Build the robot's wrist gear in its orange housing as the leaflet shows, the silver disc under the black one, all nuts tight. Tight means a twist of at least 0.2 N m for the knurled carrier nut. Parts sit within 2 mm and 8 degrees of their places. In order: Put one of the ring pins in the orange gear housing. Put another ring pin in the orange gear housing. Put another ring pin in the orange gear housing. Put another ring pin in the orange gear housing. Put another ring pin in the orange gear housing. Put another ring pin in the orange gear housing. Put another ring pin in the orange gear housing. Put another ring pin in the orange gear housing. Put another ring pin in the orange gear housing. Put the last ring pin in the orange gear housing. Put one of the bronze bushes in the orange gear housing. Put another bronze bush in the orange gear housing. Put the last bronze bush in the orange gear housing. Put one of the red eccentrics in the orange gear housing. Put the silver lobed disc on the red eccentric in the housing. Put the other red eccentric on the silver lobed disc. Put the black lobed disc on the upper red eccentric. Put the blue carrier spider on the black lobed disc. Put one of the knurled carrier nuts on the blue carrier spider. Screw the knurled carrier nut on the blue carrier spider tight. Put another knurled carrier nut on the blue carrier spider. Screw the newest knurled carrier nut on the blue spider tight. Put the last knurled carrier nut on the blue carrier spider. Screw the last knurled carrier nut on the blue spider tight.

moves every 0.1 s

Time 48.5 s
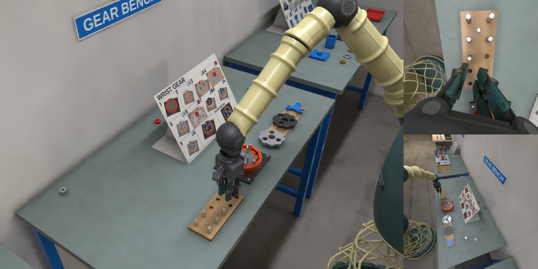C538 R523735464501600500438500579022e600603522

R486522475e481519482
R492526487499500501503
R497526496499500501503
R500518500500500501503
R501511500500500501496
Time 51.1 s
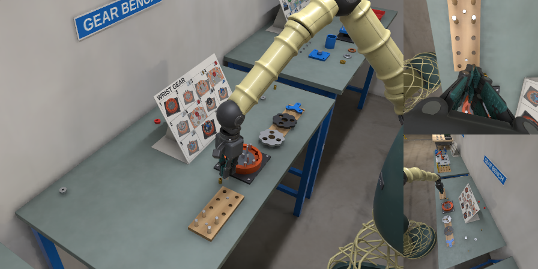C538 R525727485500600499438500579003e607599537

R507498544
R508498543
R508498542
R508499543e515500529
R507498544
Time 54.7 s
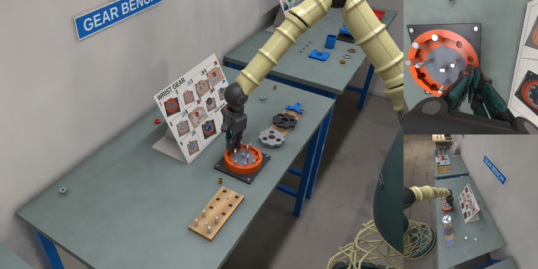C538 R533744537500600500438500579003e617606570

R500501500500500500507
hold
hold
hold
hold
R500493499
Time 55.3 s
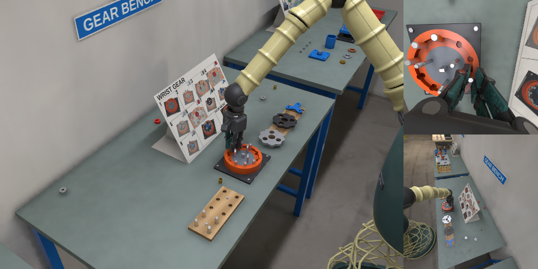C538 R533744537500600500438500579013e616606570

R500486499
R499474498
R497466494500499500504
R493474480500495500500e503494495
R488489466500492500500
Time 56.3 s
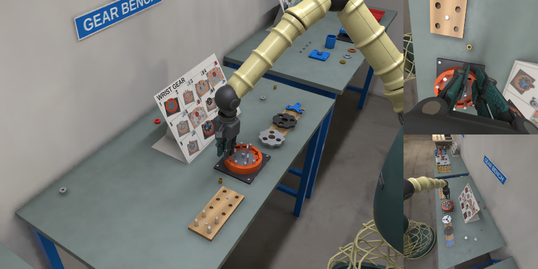C538 R523732511500600501424500565017e609605557

R485503458499490500500
R486502457499491500500
R486502458500491501505
R485502457500490501500
R485502458499491500500e481514479
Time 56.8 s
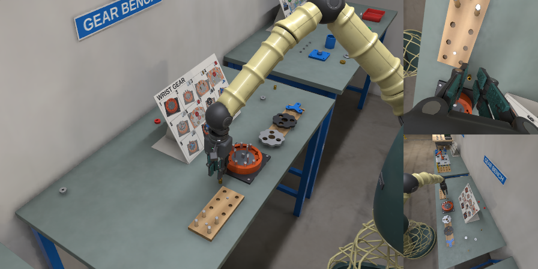C538 R515733487500600501413500549022e598610543

R485503459499491500500
R485502459500490500500
R485502459500491500500
R485504458499491501503
R487512464499492501500e483519479
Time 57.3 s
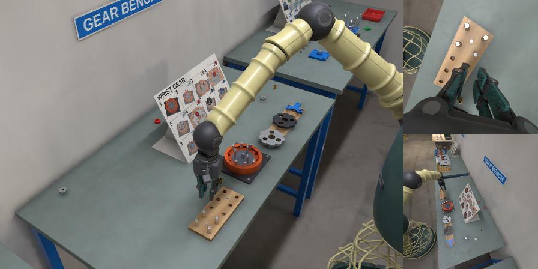C538 R506735465500600500406500533024e588618529

R490520472500494501497
R495525485500496500500
R499526495
R500519500
R500512501
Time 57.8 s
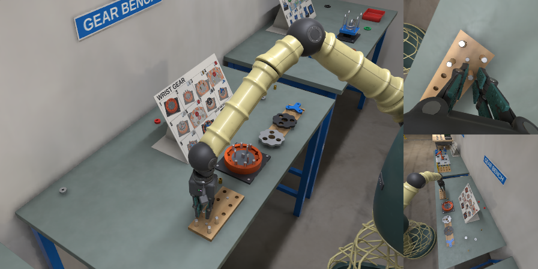C538 R504747457501600500404501527021e582627523

R500505500
hold
hold
R500499501500500501479
hold
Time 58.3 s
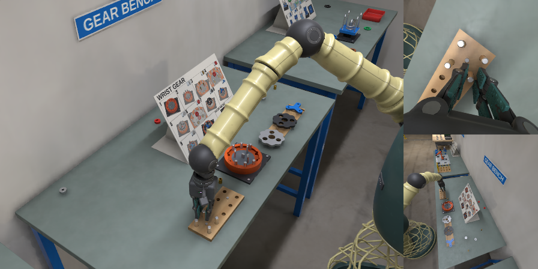C538 R503748457500600500404500527019e582627523

hold
hold
hold
hold
R500494499
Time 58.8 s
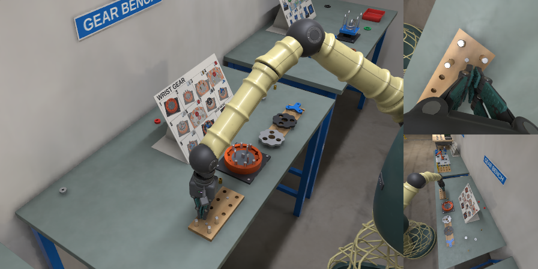C538 R503748457500600500404500527004e582627523

R500486500
R500474500e506491506
R501465502
R508467509
R516474518
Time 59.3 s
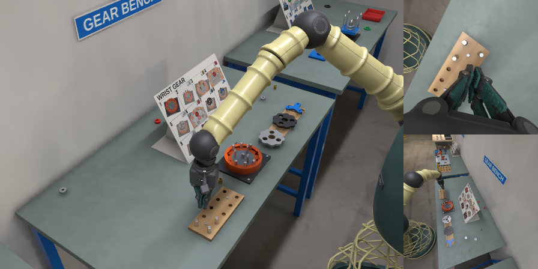C538 R505735459499600500404499527003e587620526

R522485527
R525494533
R527499534
R528500533e518488530
R528499533
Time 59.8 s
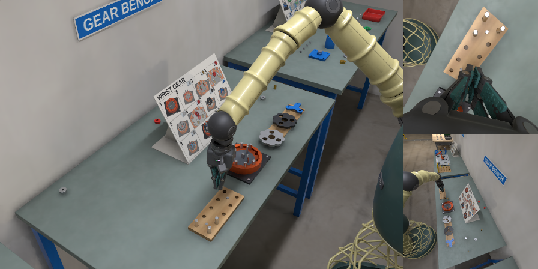C538 R518731475499600500404499527003e598610541

R527499534
R526498533500500499500
R526498532
R526499533
R527499533e523493528
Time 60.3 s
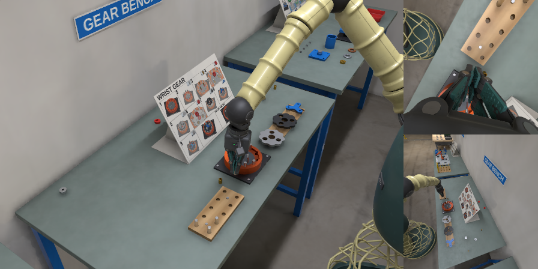C538 R533730494499600499404499527003e610603556

R527499533
R527498533
R527499533
R527499533
R527500533e527497527
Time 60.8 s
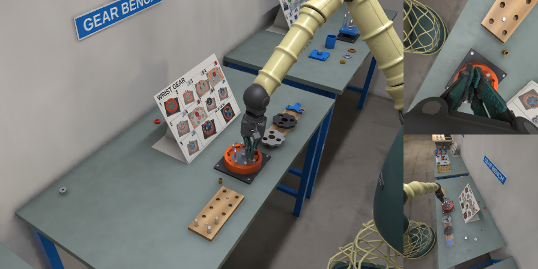C538 R548730512499600499404499527003e625600571

R525503531
R517511521
R509518511
R502517503
R500512501
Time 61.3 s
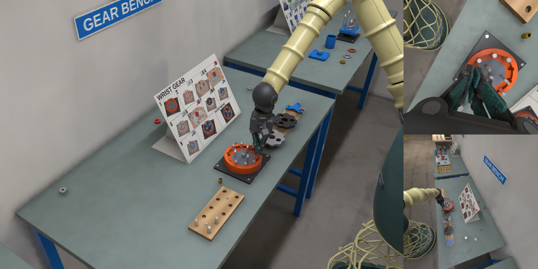C538 R556736522500600500404500527003e630601577

R501505500
hold
hold
hold
hold
R500502499
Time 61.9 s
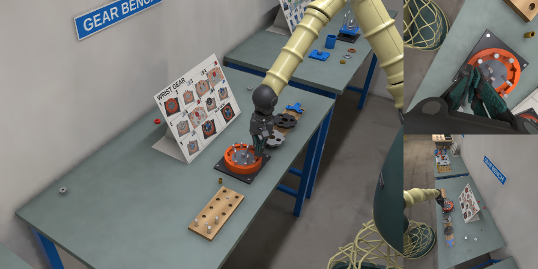C538 R556737522500600500404500527003e629601577

R500504499
R500505499
R500505499
R500505500
R500505500
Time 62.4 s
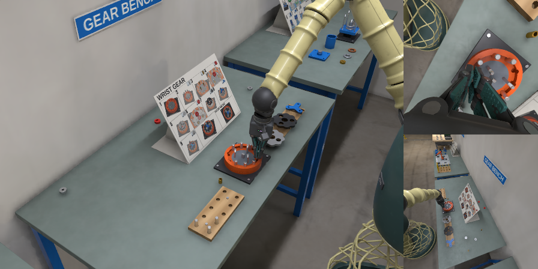C538 R556740522500600500404500527003e627602576

R500506499
R500505500
R500505500
R500505500
R500506499e496504502
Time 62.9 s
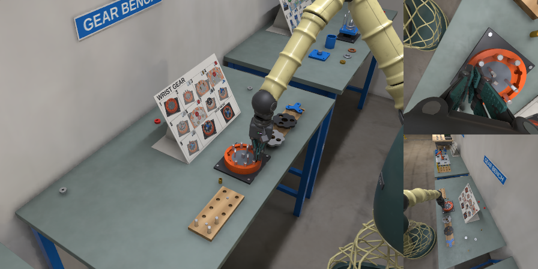C538 R556743522500600500404500527003e625603575

R500505499
hold
hold
hold
R500500500500500500514
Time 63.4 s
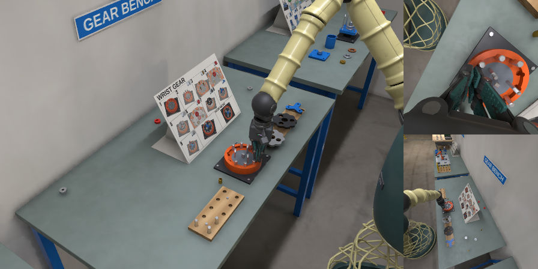C538 R556744522500600500404500527003e624603576

R500500500500500500507
hold
hold
hold
R500500499
hold
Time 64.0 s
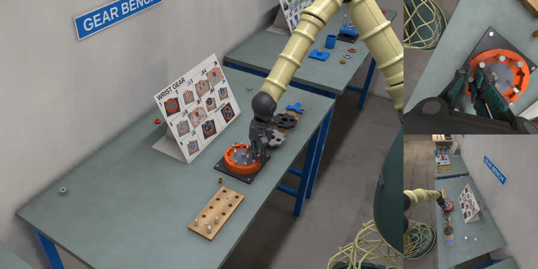C538 R556744522500600500404500527013e624603576

hold
hold
R500494500
R500486500
R499474498
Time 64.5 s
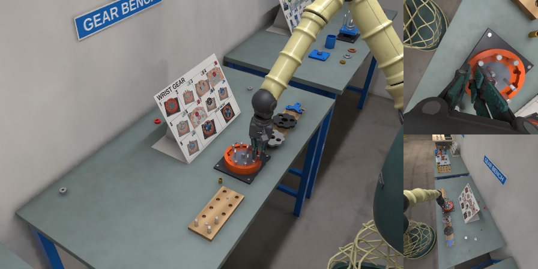C538 R556740522500600500404500527013e626602576

R497467494500500500504
R490475482
R482488469e484499481
R477498462
R477501461
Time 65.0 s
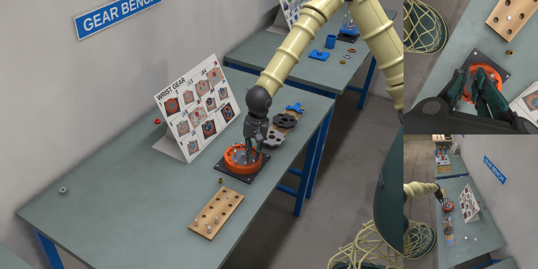C538 R548731508500600500404500527017e624600569

R479502462
R479502462
R478502462e475508474
R478502462
R478502462
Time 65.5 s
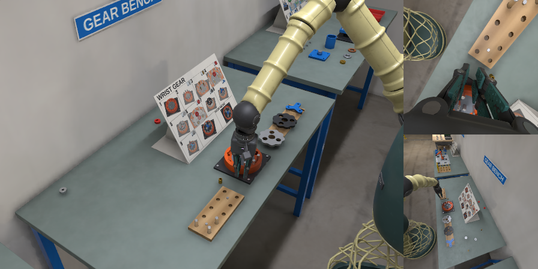C538 R536732488500600500404500527017e610603553

R478502463499500501505
R478502462
R478502463e479512472
R478503463500500500497
R478503463
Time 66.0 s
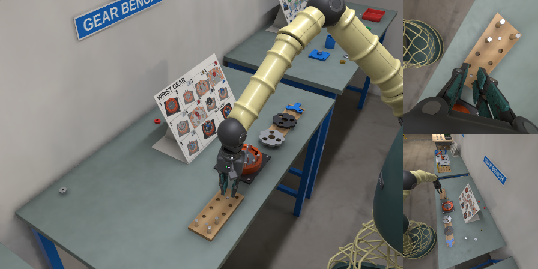C538 R524734467501600500404501527019e598609537

R479503462
R480503463e483515473
R482512468
R485521475
R492526486
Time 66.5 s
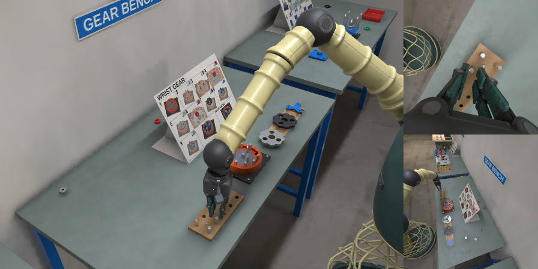C538 R514740450501600500404501527019e588618522

R497525496500500501505
R500520501
R501512501
R501506500499500500497
hold
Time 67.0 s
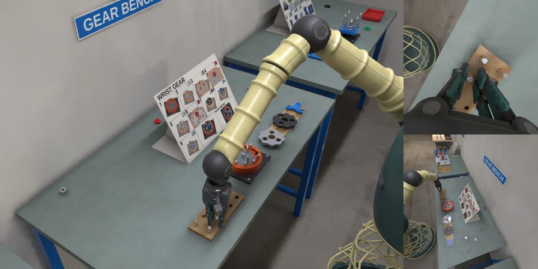C538 R514748450500600500404500527021e584622520

hold
R500499500500500501479
hold
hold
hold
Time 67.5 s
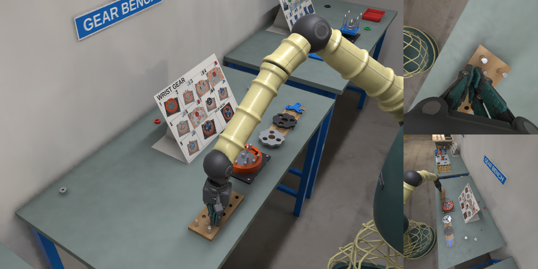C538 R514748450499600499404500527004e585622520

hold
hold
R500494499
R500487500
R500475500e507491506
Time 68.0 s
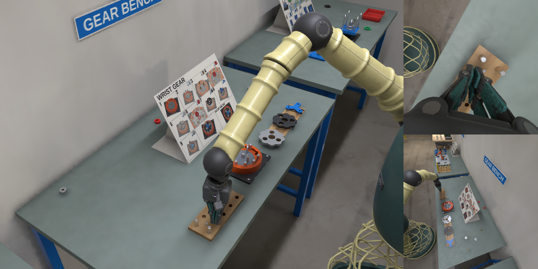C538 R514744450500600500404500527003e586621520

R501466502
R502466512
R504474522
R505485532
R507495539e510493531
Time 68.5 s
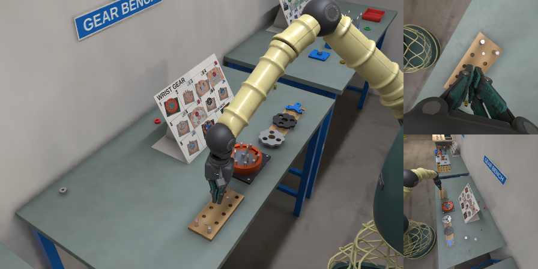C538 R516731461499600499404499527003e593613529

R508498541
R508499542501500499500
R507499541
R507498541
R507498541e513498531
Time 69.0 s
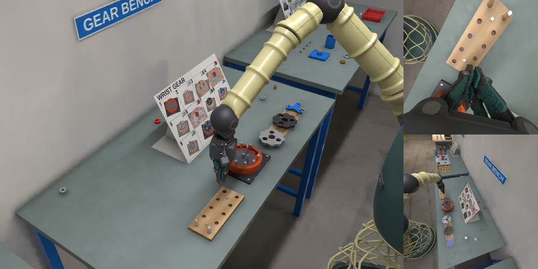C538 R520730484500600500404500527003e600609546

R507498541
R507500541
R507499540
R508499540
R508499541e516501529
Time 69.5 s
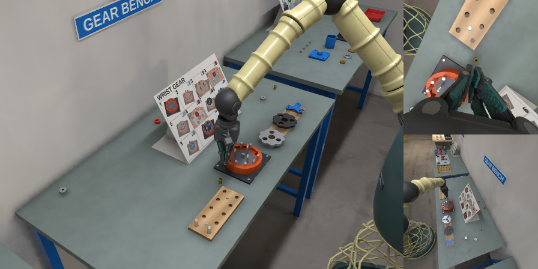C538 R524730506500600500404500527003e608608562

R508500541
R507500541
R507500540
R506503538
R504511526e506508517
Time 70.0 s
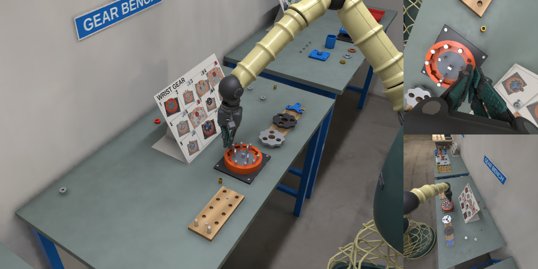C538 R528731528500600500404500527003e617610576

R502519513
R500518504
R500511499
hold
R501501500
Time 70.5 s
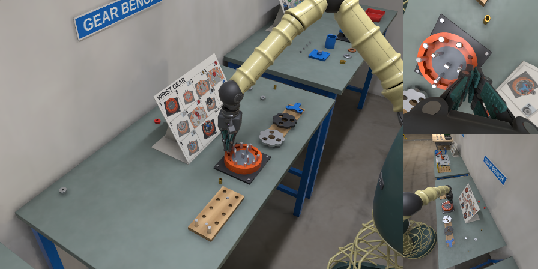C538 R528738530500600500404500527003e615613578

R500500500
hold
R500500499
R500502500
R501503500
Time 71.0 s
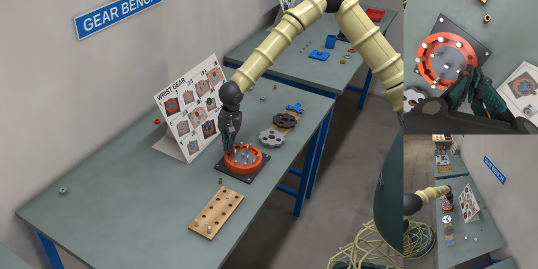C538 R528738530500600500404500527003e615613578

R501504500
R500504500
R500505500
R500505500
R500505499
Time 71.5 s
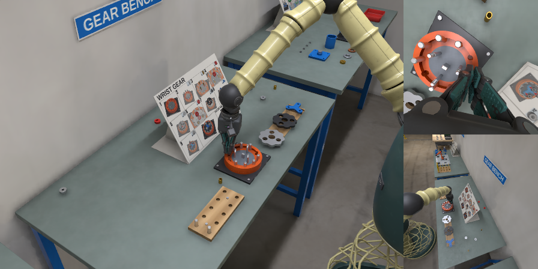C538 R528741530500600500404500527003e614614578

R500505499
R500505500
R500505500
R500505499
R500504499
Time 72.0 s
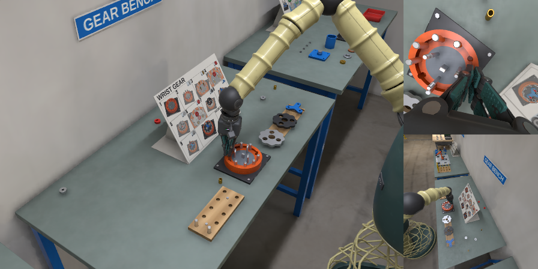C538 R528744530500600500404500527003e613615578

hold
hold
R500500500500500500514
R500500500500500500507
hold
hold
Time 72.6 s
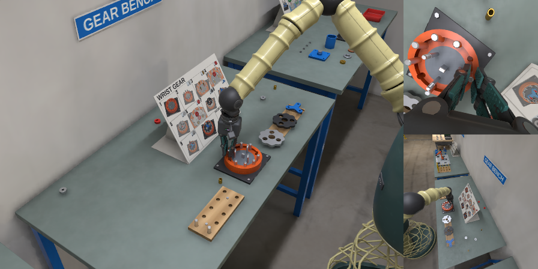C538 R528744530500600500404500527013e612615578

hold
hold
R501494499
R501487499
R500475499
R499468496500499500500e512490503
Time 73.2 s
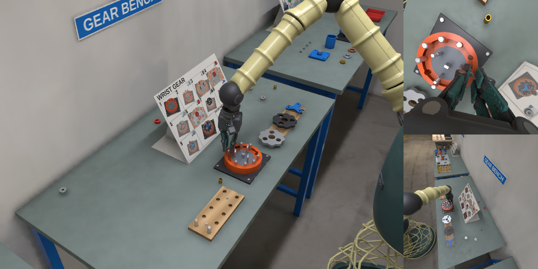C538 R528736529500600500404500527013e615613578

R494474483500496500500
R489486470500494500505
R485496462500492500500
R485500460500491500500
R485502461500492500500e478508479
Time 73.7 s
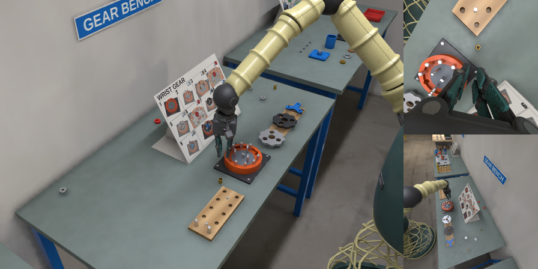C538 R522731512500600500401500514018e610612569

R485502461500492500500
R485503460500491500500
R486502460499491500500
R486501461499492500500
R485501462500492501500e481510478
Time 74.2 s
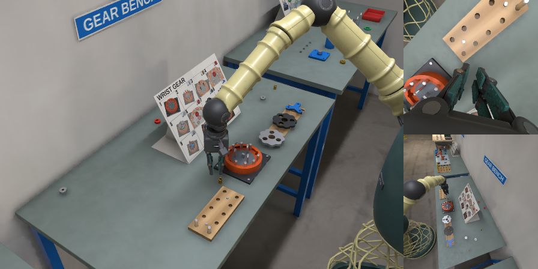C538 R514732491501600500400501498018e598616556

R486502460500491501500
R486502460500491500500
R486503461499492500500
R486503461499492501505
R486503462500491501500
